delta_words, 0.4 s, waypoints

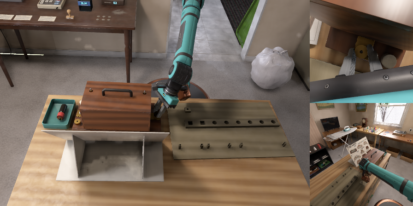R 62 904 805, -39 90 -22, -49 0 87, 25. Camera 954, 4 72 69, 100 -5 0

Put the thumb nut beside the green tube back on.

R left 1 down 3 near 4 cw 8 tipleft 1 close 25
